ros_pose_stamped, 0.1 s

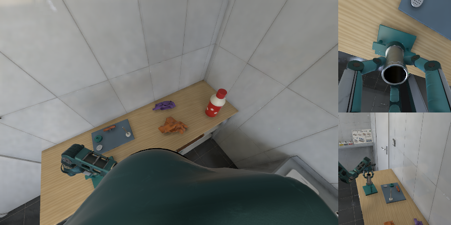R 335 393 191, 0 -1 -100, 6 -100 1, 42, tips 0 -29 151, 26 15 151, -25 14 151. Base. Camera 97 -21 923, 52 -18 -84, -32 -95 0
pose: {position: {x: 0.3347, y: 0.3934, z: 0.1907}, orientation: {x: 1.000, y: 0.031, z: 0.001, w: 0.003}}
gripper: {position: 0.0423}
thumb: {thumb_x: 0.0000, thumb_y: -0.0291, thumb_z: 0.1515}
index: {index_x: 0.0264, index_y: 0.0153, index_z: 0.1514}
middle: {middle_x: -0.0249, middle_y: 0.0143, middle_z: 0.1512}
base: {forward: 0.0000, left: 0.0000, turn_left: 0.000}

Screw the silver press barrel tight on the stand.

pose: {position: {x: 0.3340, y: 0.3918, z: 0.1915}, orientation: {x: 0.987, y: -0.158, z: -0.001, w: 0.003}}
gripper: {position: 0.0273}
thumb: {thumb_x: 0.0000, thumb_y: -0.0074, thumb_z: 0.1416}
index: {index_x: -0.0016, index_y: -0.0007, index_z: 0.1362}
middle: {middle_x: 0.0019, middle_y: -0.0005, middle_z: 0.1373}
